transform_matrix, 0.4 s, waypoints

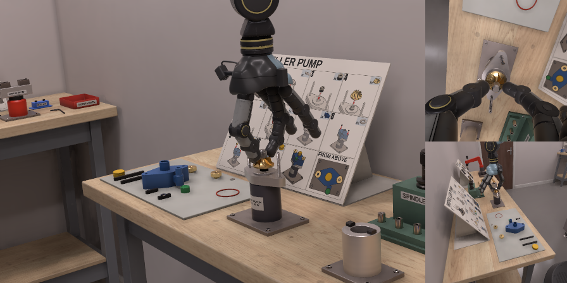R 684 -454 997, -1 0 -100, 90 43 0, 20, tips 0 -23 176, 30 118 162, 0 21 178, -30 119 162. Base. Camera 226 -1652 1334, 28 93 -24, 95 -31 -8
matrix: -0.432 0.902 -0.005 0.684 0.902 0.432 0.002 -0.454 0.005 -0.004 -1.000 0.997; gripper: 0.020; thumb: 0.000 -0.023 0.176; index: 0.030 0.118 0.162; middle: 0.000 0.021 0.178; ring: -0.030 0.119 0.162
base: 0.000 0.000 0.000

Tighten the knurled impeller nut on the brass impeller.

matrix: -0.634 0.773 -0.006 0.683 0.773 0.634 0.001 -0.453 0.005 -0.004 -1.000 0.999; index: 0.030 0.124 0.157; ring: -0.030 0.124 0.158
